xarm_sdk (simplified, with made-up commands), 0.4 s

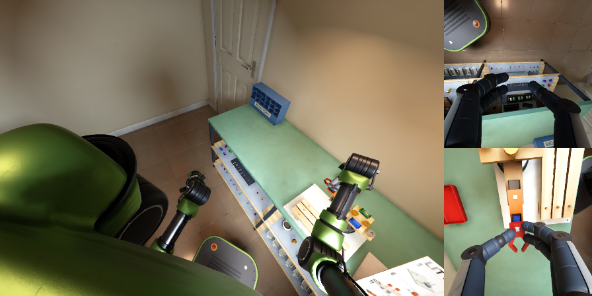R 611 -311 982, -4 -1 -100, -85 52 2, 11, tips 0 -13 142, 12 14 145, -12 16 145. L 332 280 921, 25 6 -97, 55 81 19, 32, tips 0 26 145, 12 -24 146, -12 -24 146. Base. Camera 98 35 1655, 54 28 -79, 46 -89 0
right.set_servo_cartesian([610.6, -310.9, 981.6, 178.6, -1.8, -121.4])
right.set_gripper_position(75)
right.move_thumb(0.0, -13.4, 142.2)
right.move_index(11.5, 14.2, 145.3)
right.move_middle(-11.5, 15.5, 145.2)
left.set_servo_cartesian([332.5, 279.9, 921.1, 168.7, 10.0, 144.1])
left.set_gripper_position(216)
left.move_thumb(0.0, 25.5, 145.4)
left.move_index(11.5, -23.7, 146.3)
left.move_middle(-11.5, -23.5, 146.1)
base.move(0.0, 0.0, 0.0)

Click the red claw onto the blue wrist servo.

right.set_servo_cartesian([610.9, -311.2, 981.7, 178.8, -1.9, -121.4])
right.set_gripper_position(496)
right.move_thumb(0.0, -48.1, 144.9)
right.move_index(11.5, 45.4, 145.8)
right.move_middle(-11.5, 47.6, 145.7)
left.set_servo_cartesian([332.5, 279.9, 920.9, 168.7, 10.1, 144.1])
left.move_thumb(0.0, 26.0, 145.3)
left.move_index(11.5, -23.8, 146.3)
left.move_middle(-11.5, -23.0, 146.0)
base.move(-0.1, -0.1, 0.0)
